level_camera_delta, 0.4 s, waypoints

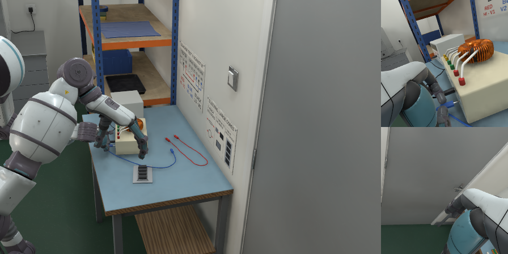R -180 670 1087, 0 100 0, 97 0 -24, 119, tips 21 -14 152, 30 130 154, 6 130 154. L -367 1134 1841, 24 93 27, 17 23 -96, 0, tips 23 -43 133, 27 -69 137, 9 -56 78. Base. Camera 1974, 2 48 88, 100 -4 0

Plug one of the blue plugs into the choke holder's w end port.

R500500500t500500500m500500500 L500500500501499498501t503488494i503514492m500501500 B500500500
